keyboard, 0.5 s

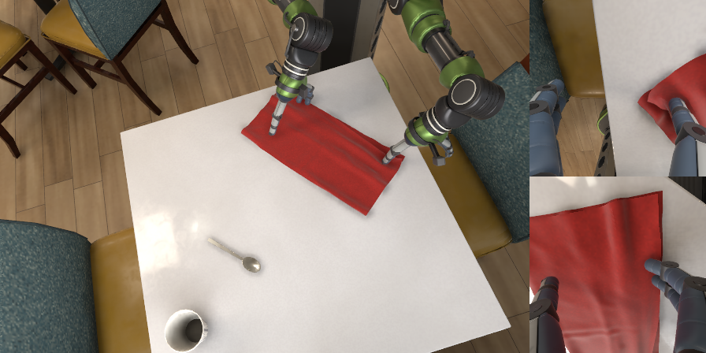R -13 860 554, -1 100 -2, 66 3 75, 113, tips 0 -84 141, 12 41 146, -12 51 146. L 293 857 405, 10 100 1, -99 10 -11, 126, tips 0 75 145, 12 -74 147, -12 -74 147. Camera 879, -9 92 39, 99 10 0

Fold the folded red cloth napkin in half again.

R> a27 r2 w23 x1 L> x9 thumb 0 0 1
